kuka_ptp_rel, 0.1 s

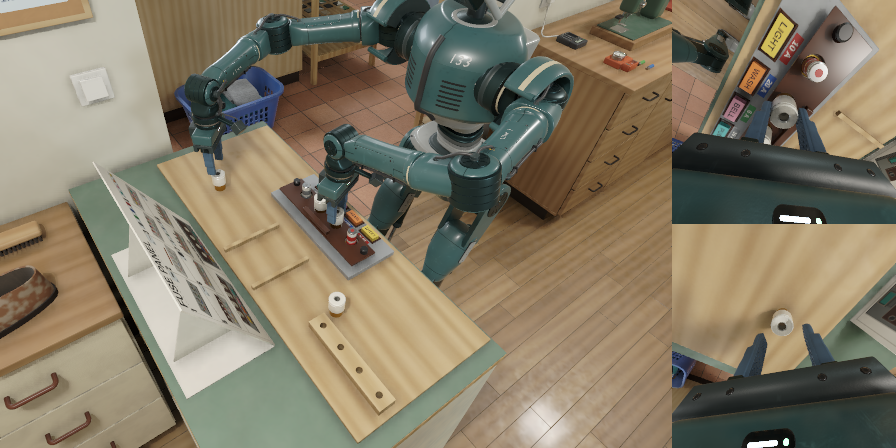R joints 80 39 -83 69 -97 88 -106, 572 -275 99, 0 0 -100, 69 72 0, 51. L joints 91 20 -104 102 -92 76 -164, 408 31 82, 0 0 -100, 92 39 0, 35. Torso joints 435. Base. Camera 910 639 873, -44 -53 -73, -80 59 5

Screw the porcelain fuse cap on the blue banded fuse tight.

R: PTP_REL {A1 -0.01, A2 -0.01, A3 0.00, A4 -0.06, A5 0.01, A6 -0.01, A7 -0.04}
L: PTP_REL {A1 0.00, A2 -0.04, A3 -0.01, A4 -0.05, A5 0.02, A6 0.01, A7 -0.04}
L: GRIP(49.5)
